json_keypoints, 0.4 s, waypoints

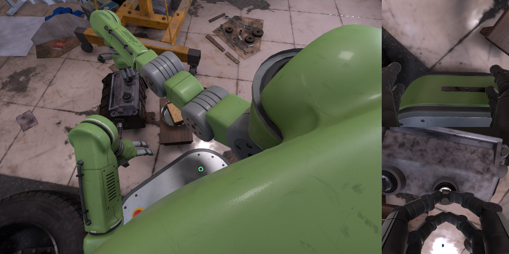R 683 -122 248, 0 1 -100, 95 -33 0, 5, tips 19 -10 146, 18 11 143, -18 6 145, -18 -4 146. L 312 61 268, 0 0 -100, 0 -100 0, 126, tips 18 74 147, 18 -74 147, -18 -74 147, -18 74 147. Camera 79 -35 865, 33 -24 -91, -59 -81 0
{"right": {"points": [682.7, -122.5, 368.0, 671.1, -117.5, 248.1, 694.7, -125.6, 248.0], "thumb": [19.0, -10.1, 145.8], "index": [18.4, 10.9, 143.5], "middle": [-18.4, 5.6, 145.1], "ring": [-18.4, -3.9, 145.6]}, "left": {"points": [311.9, 60.9, 388.4, 311.7, -12.2, 268.4, 311.7, 133.9, 268.4], "thumb": [18.4, 74.0, 146.6], "index": [18.4, -74.0, 146.6], "middle": [-18.4, -74.0, 146.6], "ring": [-18.4, 74.1, 146.5]}}

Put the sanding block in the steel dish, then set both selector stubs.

{"right": {"points": [682.9, -122.8, 374.3, 669.2, -118.4, 254.3, 696.4, -127.8, 254.3], "thumb": [19.1, -12.6, 145.3], "index": [18.4, 12.3, 143.8], "middle": [-18.4, 7.6, 144.8], "ring": [-18.4, -6.3, 145.1]}, "left": {"points": [312.1, 60.9, 388.2, 312.0, -12.2, 268.2, 312.0, 133.9, 268.2]}}
